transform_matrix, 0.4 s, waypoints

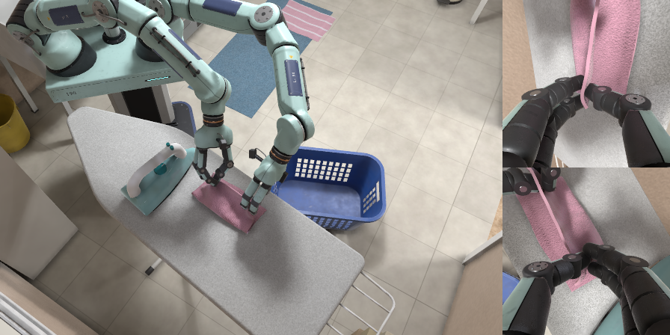R 668 255 951, 52 -15 -84, 7 -97 21, 0, tips 0 -5 176, 15 4 177, -15 13 178. L 782 347 944, 32 -49 -81, -55 60 -58, 0, tips 0 8 177, 15 -8 179, -15 -7 178. Camera 1287 215 2030, -50 13 -86, 24 97 1
right matrix: 0.850 0.071 0.521 0.668 0.172 -0.974 -0.147 0.255 0.497 0.214 -0.841 0.951; gripper: 0.000; thumb: 0.000 -0.005 0.176; index: 0.015 0.004 0.177; middle: -0.015 0.013 0.178
left matrix: -0.771 -0.551 0.318 0.782 -0.631 0.598 -0.494 0.347 0.082 -0.582 -0.809 0.944; gripper: 0.000; thumb: 0.000 0.008 0.177; index: 0.015 -0.008 0.179; middle: -0.015 -0.007 0.178

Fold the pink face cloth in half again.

right matrix: 0.871 0.088 0.483 0.662 0.193 -0.966 -0.173 0.269 0.451 0.244 -0.859 0.920; thumb: 0.000 0.013 0.166; index: 0.015 -0.011 0.170; middle: -0.015 -0.003 0.171
left matrix: -0.772 -0.541 0.335 0.774 -0.633 0.604 -0.484 0.360 0.060 -0.586 -0.808 0.918; thumb: 0.000 -0.014 0.165; index: 0.015 0.010 0.170; middle: -0.015 0.009 0.170
